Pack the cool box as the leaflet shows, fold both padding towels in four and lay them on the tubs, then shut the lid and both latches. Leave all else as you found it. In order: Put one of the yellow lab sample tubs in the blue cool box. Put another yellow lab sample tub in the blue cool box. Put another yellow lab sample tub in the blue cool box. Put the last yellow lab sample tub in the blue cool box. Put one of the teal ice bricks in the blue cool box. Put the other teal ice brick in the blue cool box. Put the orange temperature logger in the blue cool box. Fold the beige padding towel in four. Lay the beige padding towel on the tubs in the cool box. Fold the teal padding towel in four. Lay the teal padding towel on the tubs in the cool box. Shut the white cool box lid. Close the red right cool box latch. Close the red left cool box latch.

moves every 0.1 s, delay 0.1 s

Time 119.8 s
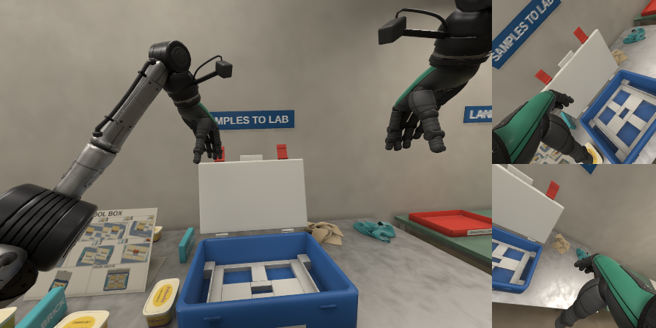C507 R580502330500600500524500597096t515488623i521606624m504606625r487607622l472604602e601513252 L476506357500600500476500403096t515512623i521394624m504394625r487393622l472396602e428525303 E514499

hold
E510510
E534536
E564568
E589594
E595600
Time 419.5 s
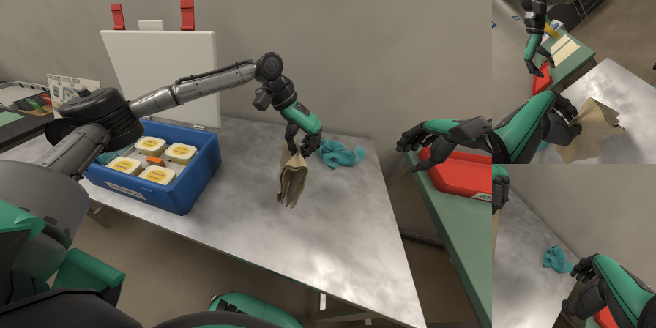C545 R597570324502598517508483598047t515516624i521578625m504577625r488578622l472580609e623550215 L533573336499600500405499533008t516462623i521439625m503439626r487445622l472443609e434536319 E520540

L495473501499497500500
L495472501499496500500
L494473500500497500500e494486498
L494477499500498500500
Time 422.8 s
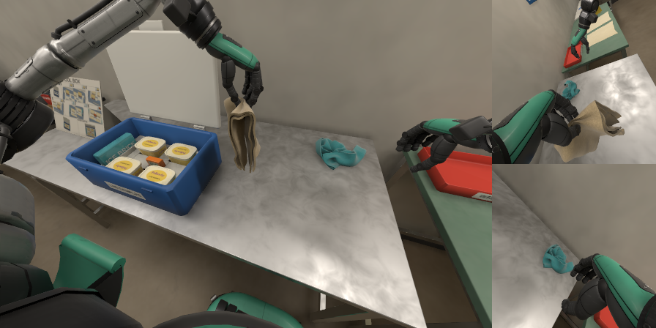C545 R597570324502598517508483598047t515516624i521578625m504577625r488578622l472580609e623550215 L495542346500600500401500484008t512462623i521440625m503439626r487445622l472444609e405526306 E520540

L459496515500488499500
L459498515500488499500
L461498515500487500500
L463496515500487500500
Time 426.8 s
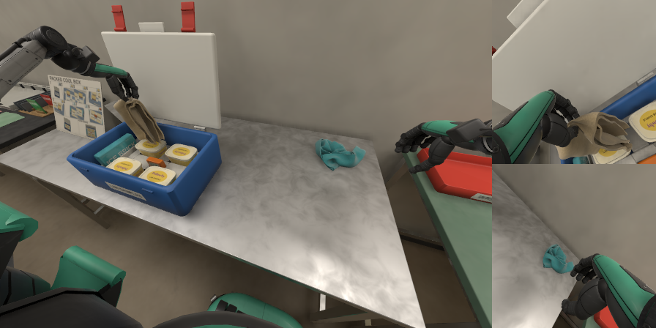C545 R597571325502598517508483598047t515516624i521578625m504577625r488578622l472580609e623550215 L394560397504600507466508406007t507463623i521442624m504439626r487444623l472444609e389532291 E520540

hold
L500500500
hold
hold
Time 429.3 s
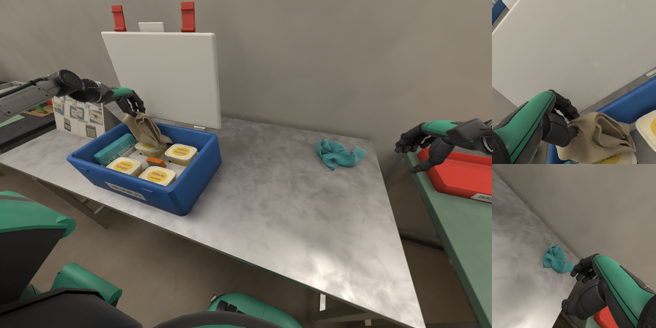C545 R597571325502598517508483598047t515516624i521578625m504577625r488578622l472580609e623550215 L393575397508597525474526407007t508462623i521442625m504438627r487444623l472444609e382534280 E520540

L495513485e494500486
L494513484500501500500e493501485
L494512484e494501485
L494511484e493498485
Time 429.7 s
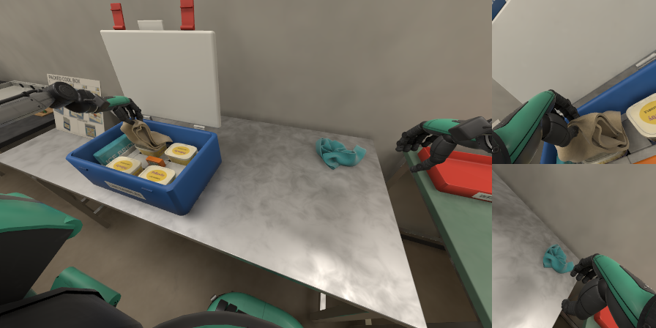C545 R597570324501599517508483598047t515516624i521578625m504577625r488578622l472580609e623550215 L391579391508597525473526407007t508462623i521442625m504438627r487444623l472444609e380532274 E520540

L494512484501500499500i499512496e495498485
L493511484
L493513483
L494511484500501500500t510476491r500504499l500501500
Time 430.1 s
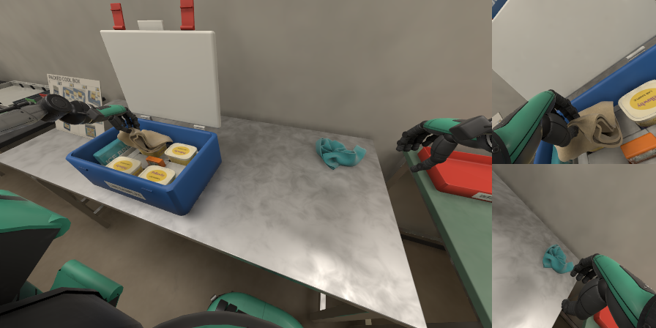C545 R597570324502598517508483598047t515516624i521578625m504577625r488578622l472580609e623550215 L388585384509596526473527408007t508462623i521442625m504438627r487444623l472444609e378532268 E520540

L495511485m500512495
L495511485
L495511484
L493510483501500500500
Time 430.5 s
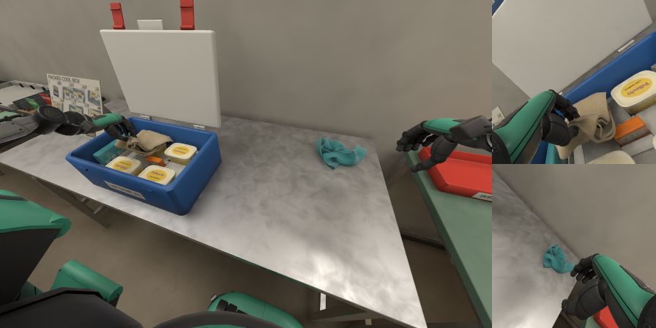C545 R597570324502598517508483598047t515516624i521578625m504577625r488578622l472580609e623550215 L386589378509596526472527408007t508462623i521442625m504439627r487444623l472445609e376531262 E520540

L494509484501501500500i499513495
L494508483
L494509483500501499500
L493509482
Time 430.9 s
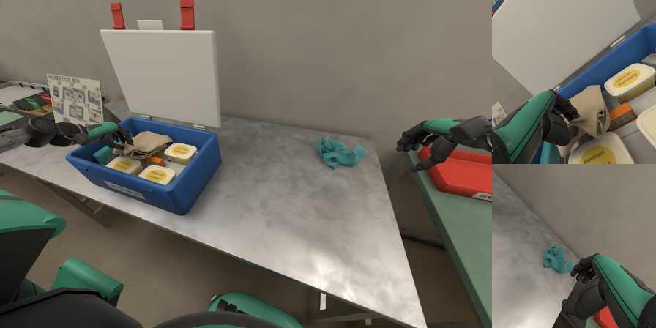C545 R597570324502598517508483598047t515516624i521578625m504577625r488578622l472580609e623550215 L384593371509596527471528409007t508462623i521442625m504439627r487444623l472445609e375531257 E520540

L493508483
L494507483500501500500
L495506486
L496504490
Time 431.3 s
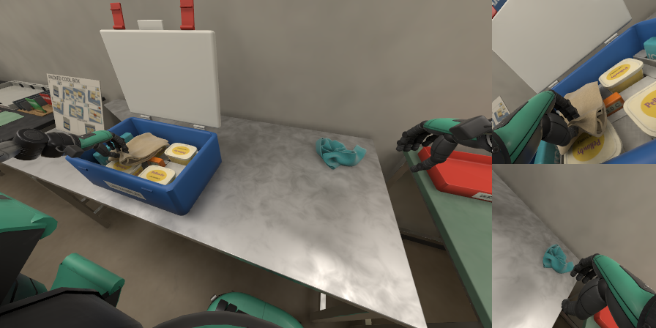C545 R597570324502598517508483598047t515516624i521578625m504577625r488578622l472580609e623550215 L381597364510596527470528409007t508462623i521442625m504439627r487444623l472445609e375532251 E520540

L498502495
hold
hold
hold
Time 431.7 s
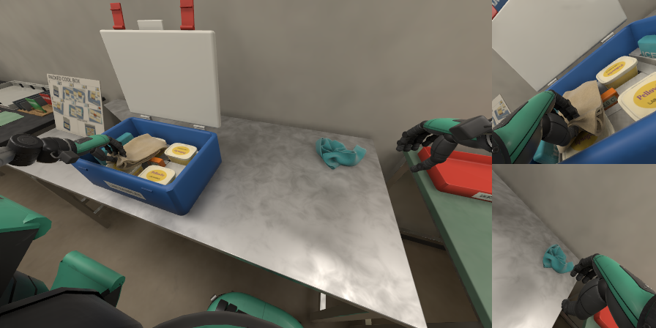C545 R597570324502598517508483598047t515516624i521578625m504577625r488578622l472580609e623550215 L380598361510596527470528409007t508462623i521442625m504439627r487444623l472445609e375532248 E520540

L500499501t509479492i499510496m501510496r501502499l500499500
Lt508493497i500501498m500502497r500495499l499493501
L500498502499500501500t507509501i500491500m500493498r500486500l500486500
L501498503498500501500t507515501i500487500m500491498r501489499l500487500
L501498503497500501500t506516501i500488500m500491499r501491499l501491499
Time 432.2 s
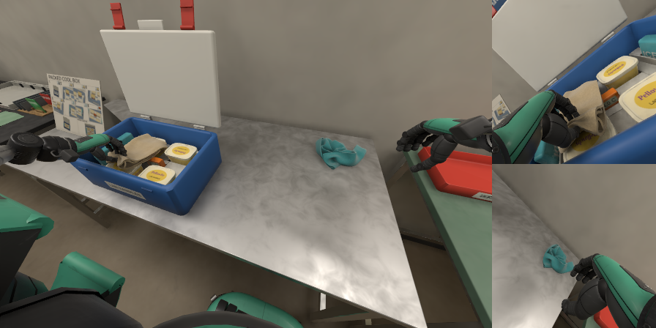C545 R597569324502598517508483598047t515516624i521578625m504577625r488578622l472580609e623550215 L380598362509596526469527409016t512467624i521437625m504435625r487436623l472436610e375532249 E520540

L501498502t503512500i500493500r501494499l501492499
L501498501498500500500t500504500i500498500m500498500r500496500
L500499501t499499500
L500500500499500501500i500501500m500501500l500499500
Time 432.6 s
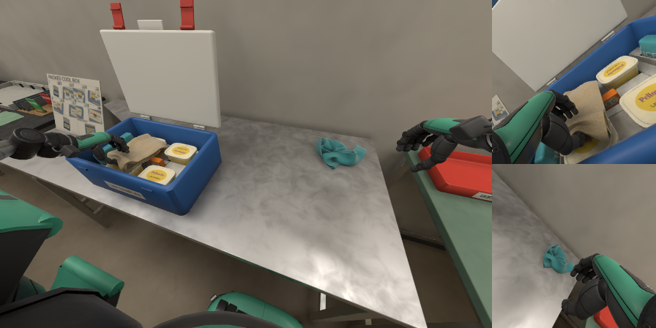C545 R597570324502598517508483598047t515516624i521578625m504577625r488578622l472580609e623550215 L380597363509597523469524408037t516480624i521428625m504428625r488428622l473426609e375531251 E520540

L500500500
L500499500
hold
hold
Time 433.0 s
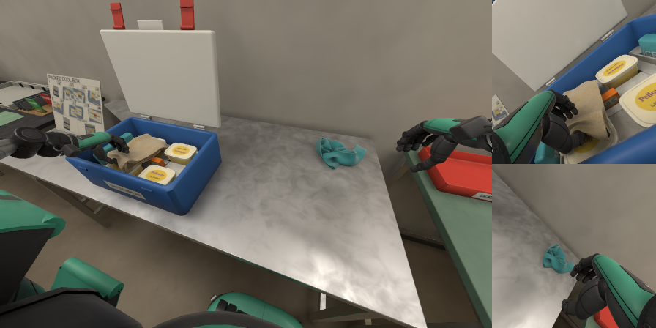C545 R597570324502598517508483598047t515516624i521578625m504577625r488578622l472580609e623550215 L380597363508597522469523408035t515478624i521428625m504428625r488428622l472426609e375530251 E520540

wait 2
L500494501499500500500
L500487502497501501500
L501479503495501502500
L503473505493501502500
